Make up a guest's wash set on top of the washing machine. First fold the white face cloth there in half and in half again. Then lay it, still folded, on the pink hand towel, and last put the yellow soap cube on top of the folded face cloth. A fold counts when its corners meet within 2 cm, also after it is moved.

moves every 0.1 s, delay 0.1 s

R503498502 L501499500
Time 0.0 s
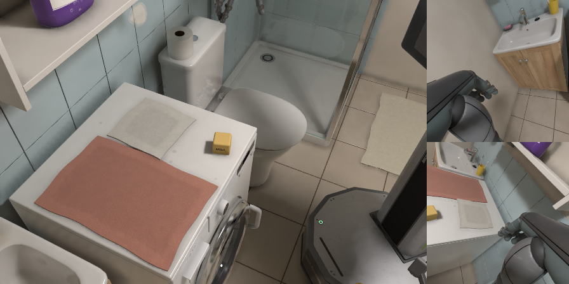C548 R527670541500600500406500467114t518487647i525624648m505625649r485625645l467623622e605580608 L562679284500600500594500533114t518513647i525376648m505376649r485375645l467377622e661666298

hold
Ri501500500r500488501l500497501
Ri502500500m502500500r500451492l502474508
Ri503500500r502430465l507437495
Rm502500500r503442437l509429462
Rr503474445l506454446
Rm501500500l501488458
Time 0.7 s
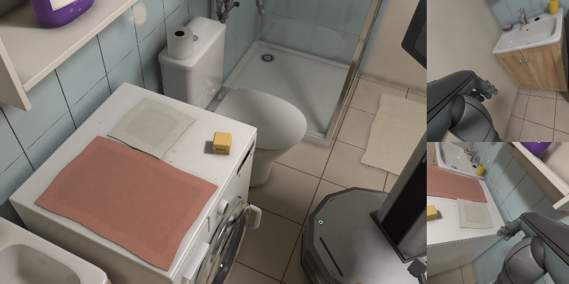C548 R527670541500600500406500467114t518487647i528624649m507625649r487552609l473558616e605580608 L562679284500600500594500533114t518513647i525376648m505376649r485375645l467377622e661666298

Rl500500484
Rr500500498l501500496
R503500501l501500498e500502500 L502502500
R503506501l501500498e500508500 L502508500e498509501
R503515501e500517500 L502516500e498518501
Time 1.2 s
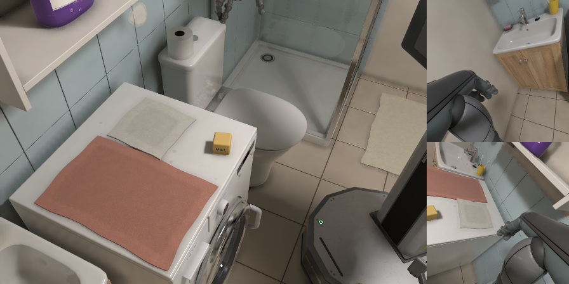C548 R527670541500600500406500467114t518487647i528624648m508625649r488548579l475545574e605580608 L562679284500600500594500533114t518513647i525376648m505376649r485375645l467377622e661666298

R503525501l500501498e501530502 L501525500e498526502
R503533502e506571515 L501533500e498533503
R502534502e506576516 L501535500e499534503
R503533502e505570513 L501534501e499533503
R503529502e502549506 L501529501e498530502
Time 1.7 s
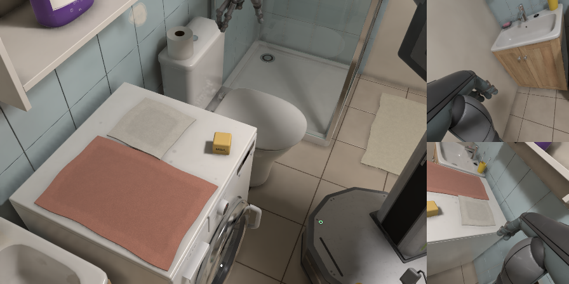C548 R527680541500600500405500467114t518487647i528624648m508625649r488548579l475546572e606596610 L562689283500600500594500533114t518513647i525376648m505376649r485375645l467377622e661675299

R503527501e501539503 L501528500e498529501
R503525500e500533501 L501527499e497529501
R503525500e500528500 L501526499e497528500
R502521501e494487485 L501522500e497526499
R502514501e494477484 Le497519499
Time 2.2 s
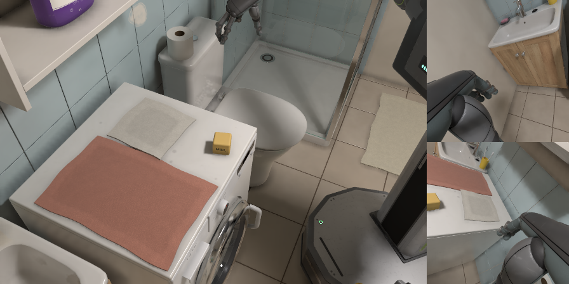C548 R527691541500600500406500467114t518487647i528624648m508625649r488548579l475546572e606611612 L562701283500600500594500533114t518513647i525376648m505376649r485375645l467377622e661687299

L502507500
hold
hold
hold
hold
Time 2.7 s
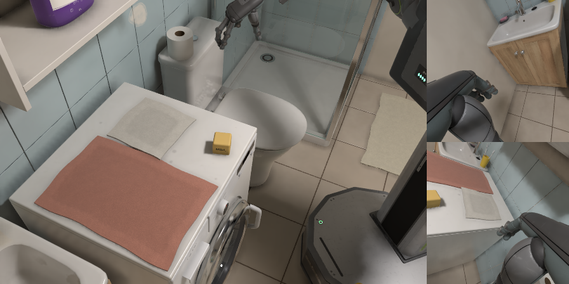C548 R527695541500600500406500467114t518487647i528624648m508625649r488548579l475546572e605605607 L562704283500600500594500533114t518513647i525376648m505376649r485375645l467377622e661691298

hold
R499499503500500501500t500501500i500497501m500499500e505529511
R497501501500499501500t500504501i500493501m500496500e506561519
R495504497500497501500t500507501i500490501m500492500e504588521
R495506494500496500500t500510501i500490500m500490500e500589515
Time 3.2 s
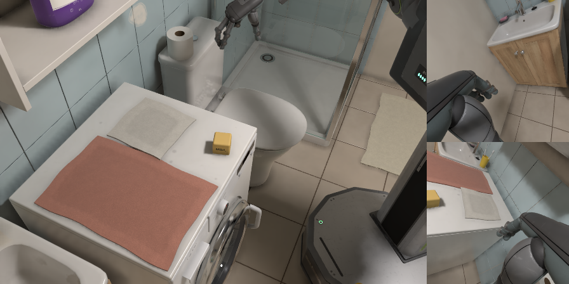C548 R526695541499600500406499467113t518490647i528618650m508622649r488548579l475546572e606617612 L562705283500600500594500533114t518513647i525376648m505376649r485375645l467377622e661691298

R495506492500495500500t500511500i500490499m500489500e495578508
R493506490500495500500t500511500i500490500m500489500
R488508487500494501500t500510500i500497500m500489500
R482512484499492501500t500505500i500496500m500495500 L501500500
R478515482499490502500t500504500m500496500
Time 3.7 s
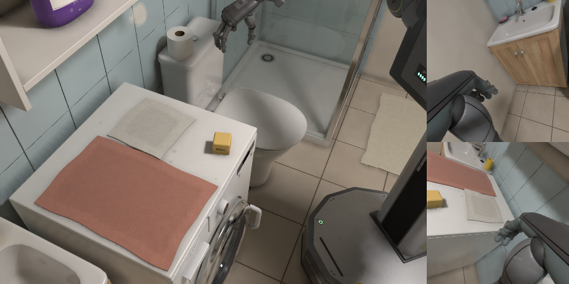C548 R523698538499600500408499462083t518505648i528605649m508606649r488548579l475546572e605639613 L562704284500600500594500533114t518513647i525376648m505376649r485375645l467377622e661691298

R473519479499488502500t500509500i500495500m500495500r500500499l500500498
R468522474499486502500t500501500i500499500m500498500r500499500l500500499
R463525470499484502500
R457529465499482503500t500497500r500500501
R452533461498480503500m500501500
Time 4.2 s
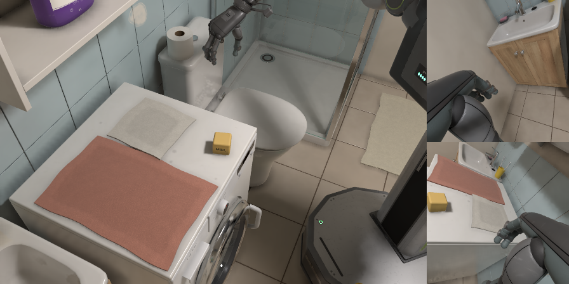C548 R512705530498600498415497448074t518510648i528602649m507601649r488547579l474546570e595672603 L562704284500600500594500533114t518513647i525376648m505376649r485375645l467377622e661691298

R447536457498478504500
R443537454498477503500
R441538453498478503500
R440537452499479503500
R440536452500482502500
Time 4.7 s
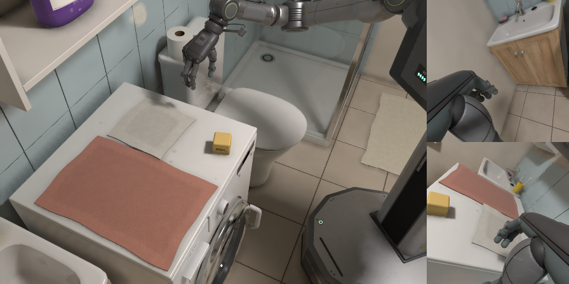C548 R491719514496600494433493426075t518509648i528602649m507602649r488548579l474546571e578696576 L562704284500600500594500533114t518513647i525376648m505376649r485375645l467377622e661691298

R441532453501486501500
R443529455502490500500
R446524458504495499500
R451520463504498499500
R460516470504500499500
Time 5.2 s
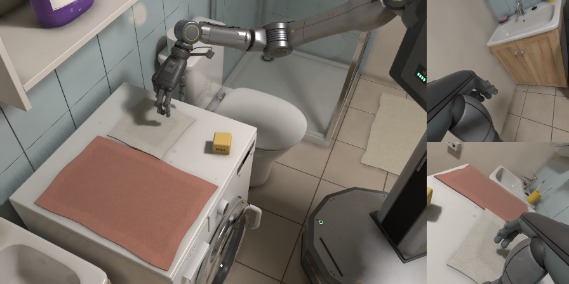C548 R469732496498600494448494415075t518509648i528602649m507602649r488548579l474546571e560698545 L562705284500600500594500533114t518513647i525376648m505376649r485375645l467377622e661691298

R471511479504501500500
R483506489
R491502497502501501500
hold
hold
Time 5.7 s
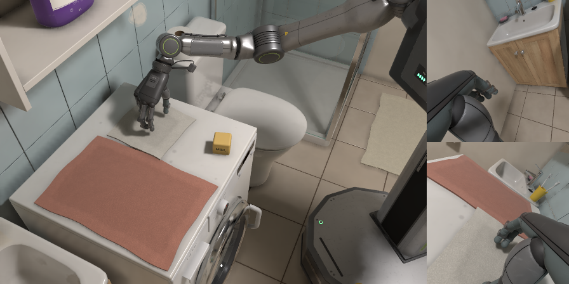C548 R458736487499600498449498414075t518509648i528602649m507602649r488548579l474546571e550690529 L562705283500600500594500533114t518513647i525376648m505376649r485375645l467377622e661691298

hold
R501499501 L501499500
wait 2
R502501501
R501503501
R501506501
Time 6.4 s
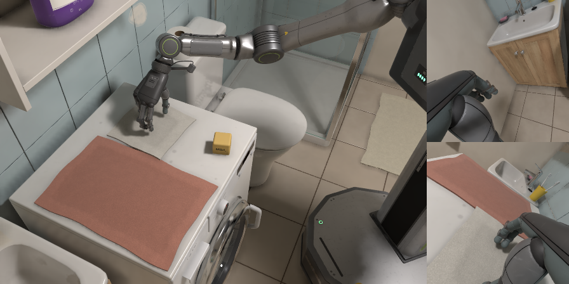C548 R457737487499600499448498414075t518509648i528602649m507602649r488548579l474546571e550690529 L562705283500600500594500533114t518513647i525376648m505376649r485375645l467377622e661691298

R501507501
R501507501
R502507501
R502507501
R502507501
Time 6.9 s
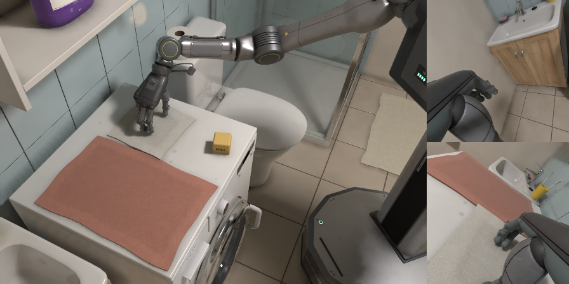C548 R457739487499600499448498414075t518509648i528602649m507602649r488548579l474546571e550691528 L562705283500600500594500533114t518513647i525376648m505376649r485375645l467377622e661691298

R501507501
R501507501
R501499501
hold
hold
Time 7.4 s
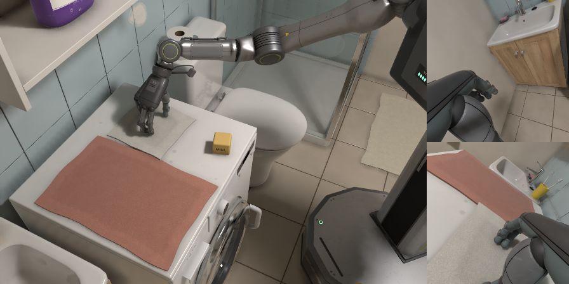C548 R457741487499600499448499414075t518509648i528602649m507602649r488548579l474546571e550691527 L562705283500600500594500533114t518513647i525376648m505376649r485375645l467377622e661691298

hold
R502499501
hold
R504500502t499498500i500503500m500504500
R511501503500499500500t500493500i500506500m500508500
R520502506499498500500t500491499i500506500m500509500
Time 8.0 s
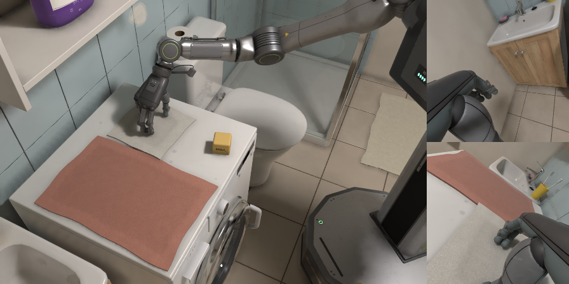C548 R457741487499600499448499414076t518509648i528603649m507603649r488548579l474546571e550691528 L562705283500600500594500533114t518513647i525376648m505376649r485375645l467377622e661691298

R532502508499497500500t500491499i500504500m500507500
R541502511499497500500t501493499m500505500
R547501512499496500500t501494500
R550501513500496500500i500501500
R551502513500495499500m501500500
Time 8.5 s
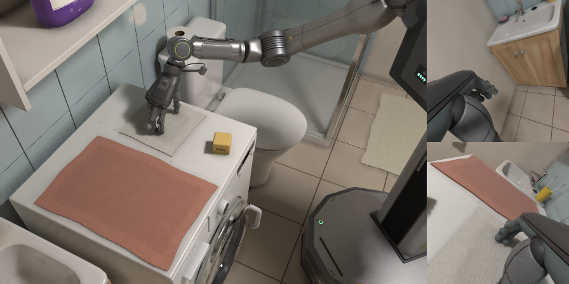C548 R468741490498600499451498413092t517501647i528608649m507612649r488548579l474546571e558700536 L562705283500600500594500533114t518513647i525376648m505376649r485375645l467377622e661691298

R549502513499496499500t501502500m500500501r500500499
R542502511499496499500t501510501i500497500m500496500r500500498l501500499
R533500508t502517501i500493500m500492500r500500496l501501497
R520497506t502518500i500491500m500491499
R511493503t503511500m500493500r500500496l501501497
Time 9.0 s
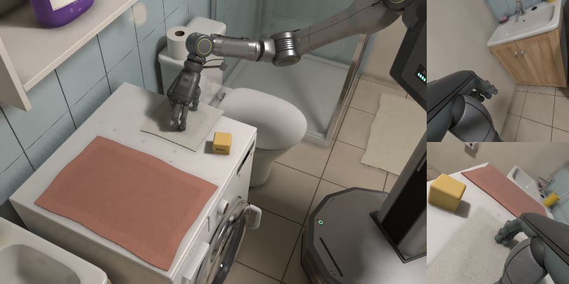C548 R484741494498600499456498410082t516508648i528606649m508609649r488548577l475546569e570708548 L562704283500600500594500533114t518513647i525376648m505376649r485375645l467377622e661691298

R505488501i500495500m500495500r500500497l501501497
R503484500t501493500i501500500r500500499l501500500
R502486500t500489500i500505500m500502500r500500502l500500502
Rt500487500i500509500m500506500r500499503l499499502
R501495501t500490500i500509500m500508500r500500502l500500502
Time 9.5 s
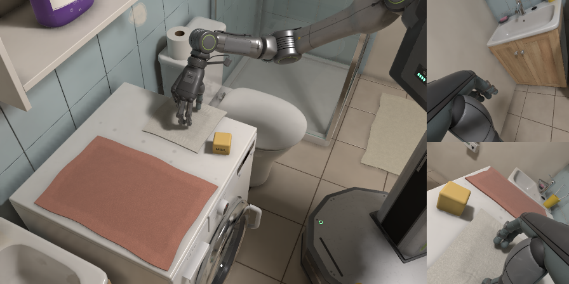C548 R487737494499600498456498410075t518510648i528602649m508602649r488548575l475547567e570707550 L562705283500600500594500533114t518513647i525376648m505376649r485375645l467377622e661691298

Ri500505500r500500502l500500502
Rr500500502l500500502
Rr500500502l500500502
hold
Rl501499501
hold
R501498501
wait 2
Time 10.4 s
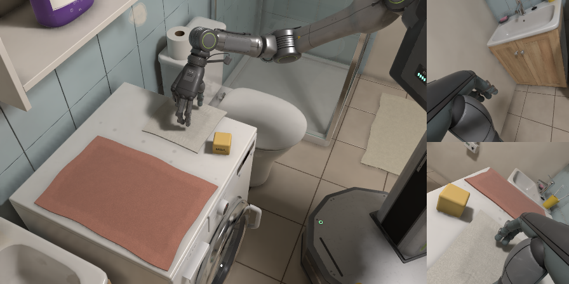C548 R487736495499600498456498410089t518502648i528609649m508609649r489547579l475546571e570707551 L562705283500600500594500533114t518513647i525376648m505376649r485375645l467377622e661691298

hold
R505498511496500502500m500499500
R509498522491501505500t500503500i500497500m500496500
R514497536485501508500t500507500i500493500m500492500
R518496546480502510500t500510500i500490500m500490500
